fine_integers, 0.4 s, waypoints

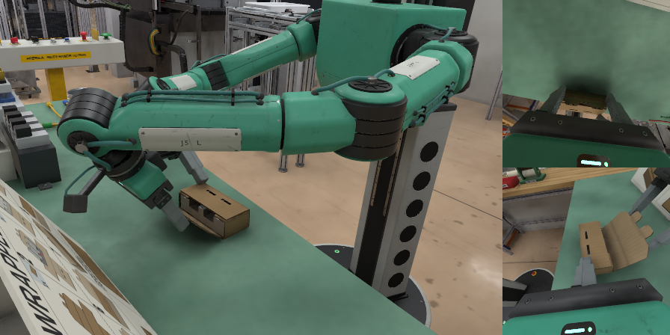R 590 207 54, -32 75 -58, 92 40 0, 0. L 677 313 53, -46 -20 -87, 40 -92 0, 79. Camera 759 894 416, -34 -84 -43, -93 35 5
58985,20741,5441,-12408,-18930,-6474,0,67737,31293,5346,28752,5963,-7734,7944

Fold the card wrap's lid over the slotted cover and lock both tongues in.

58919,20758,4701,-12527,-19014,-6322,0,62259,29189,8135,30048,6236,-3727,7944
